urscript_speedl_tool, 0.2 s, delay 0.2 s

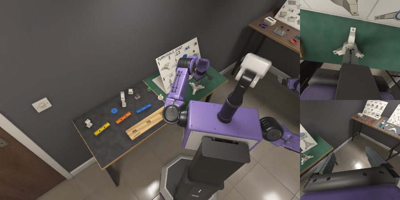R 799 828 764, 20 50 85, 97 -19 -11, 94. L 372 1174 1022, 0 100 0, 81 0 59, 5. Base. Camera 1233, 0 81 59, 100 0 0

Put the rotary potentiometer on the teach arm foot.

speedl(in_tool([0.000, 0.000, 0.000, 0.00, 0.00, 0.00]), a=5) # right
rq_move(0) # right
speedl(in_tool([-0.005, 0.003, 0.001, 0.00, 0.00, 0.00]), a=5) # left
rq_move(255) # left
set_base([0.000, 0.000, 0.00])
